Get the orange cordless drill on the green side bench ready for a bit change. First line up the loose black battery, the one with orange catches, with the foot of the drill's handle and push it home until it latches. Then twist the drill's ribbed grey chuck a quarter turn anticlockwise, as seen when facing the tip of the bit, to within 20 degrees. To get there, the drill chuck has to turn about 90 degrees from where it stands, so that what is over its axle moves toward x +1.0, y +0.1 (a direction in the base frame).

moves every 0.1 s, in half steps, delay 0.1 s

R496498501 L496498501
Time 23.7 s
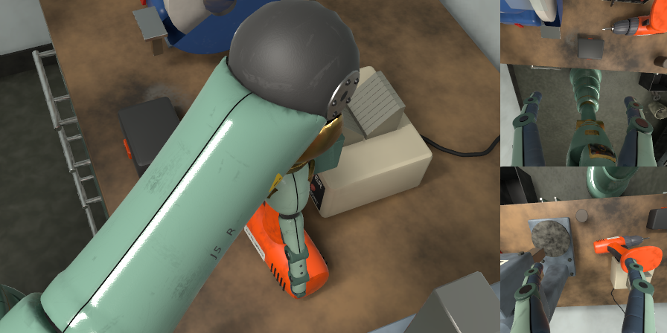C555 R507601307500600500461500592083t500451596i500549597e465584267 L460594382500600500539500408083t500550596i500451597e419574424

R490500508500504500500
R482504523500512500500e503494507
R468510545500526500500e499486504 L493500507
R452518565500538500500e502478511 L485500516e486496512
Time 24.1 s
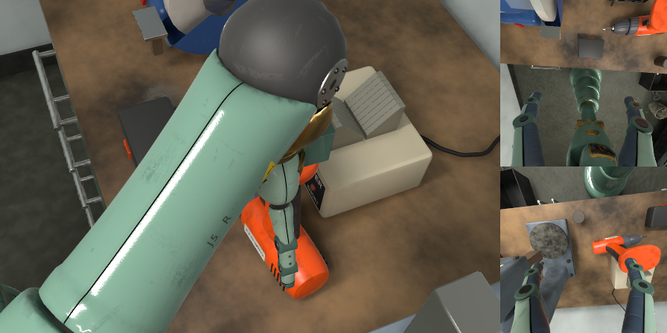C555 R505602310500600500467500595083t500450596i500549597e465584267 L460594382500600500539500408083t500550596i500451597e419574424

R441524581500548500500e508482522 L470498533e465488526
R438528589500552500500 L455498551e440480540
R437532593500554500500 L442498565e423482547
R439536593500554500500 L436500574e409480545
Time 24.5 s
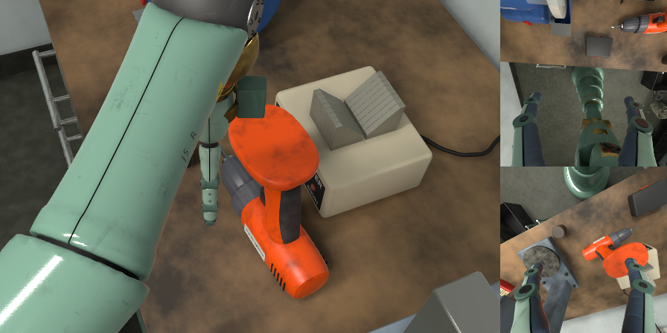C555 R494607328500600500502500600083t500450596i500549597e467580271 L453594390500600500539500408083t500550596i500451597e412572430

R441540591500556500500 L439500571e414490538
R444544590500556500500 L447498560e430502528
R446548586500556500500 L462498542e454508518
R451554585500554500500 L478500523e476508510
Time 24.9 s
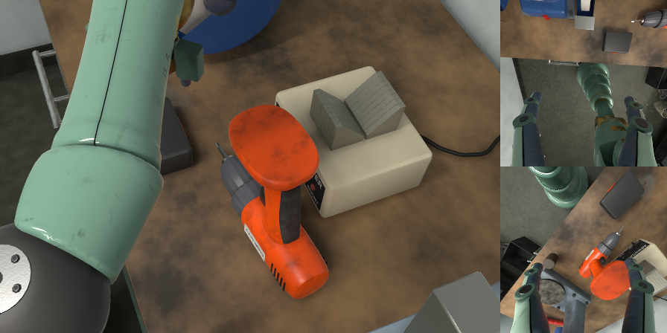C555 R482617347500600499541501591083t500450596i500549597e471582284 L441594404500600500539500408083t500550596i500451597e394569438

R457562582502554498500 L490498508e491506505
R462568579502556498500
R467576573500556500500
R474582569500554500500
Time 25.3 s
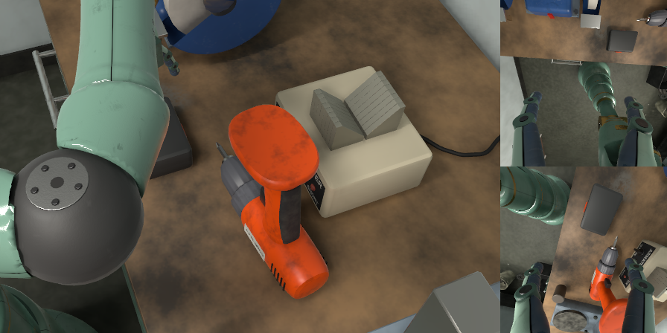C555 R473631365500600500573500568083t500450596i500549597e474587300 L440594406500600500538500408083t500550596i500451597e390571440

R483586560502546500500
R491588549502536500500
R496574534500524498500
R501552520500512498500
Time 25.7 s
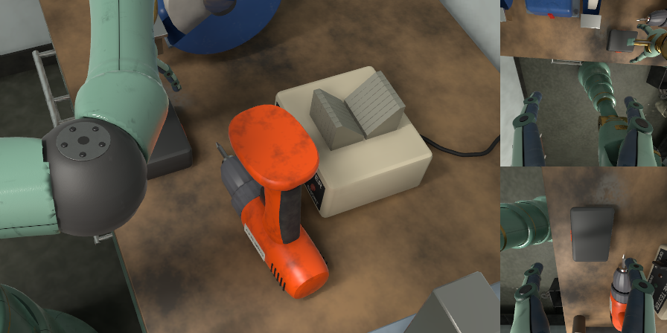C555 R470649378500600500591501542083t500450596i500549597e472597314 L440594406500600500539500408083t500550596i500451597e390571440

R503528509
R500512500
R498502498500500500500
R498498498
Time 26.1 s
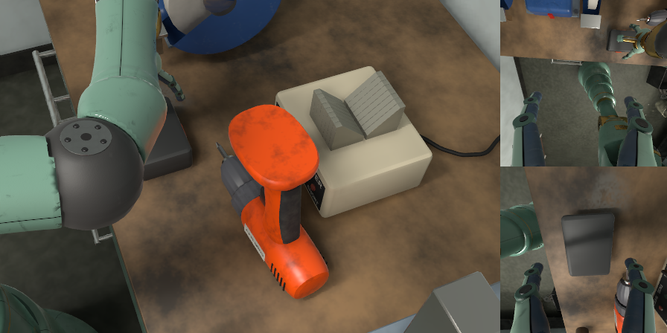C555 R471655380500600500592500539083t500450596i500549597e471601317 L440594406500600500539500408083t500550596i500451597e390571440

hold
hold
R499498496
R499496494 L497498495
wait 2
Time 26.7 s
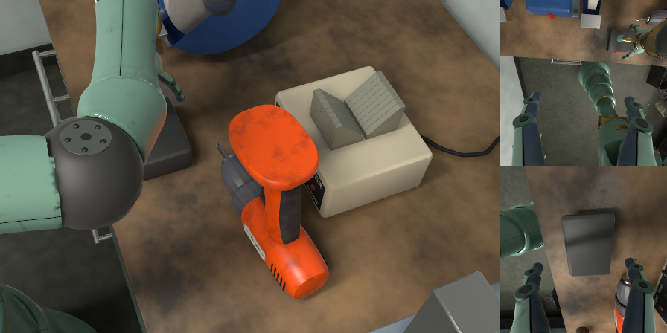C555 R471655380500600500592500539083t500450596i500549597e471601317 L440594406500600500539500408083t500550596i500451597e390571440

L499498496
R501508496
R503520496
R505534497
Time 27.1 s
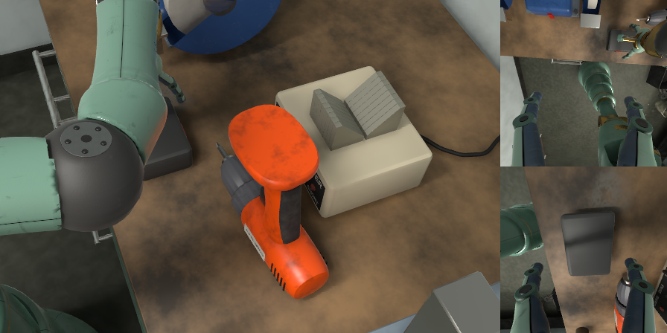C555 R471656380500600500592500539083t500450596i500549597e471602317 L440594406500600500539500408083t500550596i500451597e390570440

R507542497502502498500
R504544499
R502540498
R500528498
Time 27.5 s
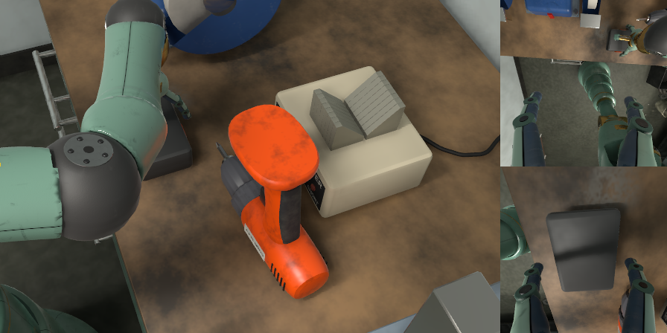C555 R472665380501600500592499538083t500450596i500549597e470606318 L440594406500600500539500408083t500550596i500451597e390570440

R499516496
R499506496
hold
hold
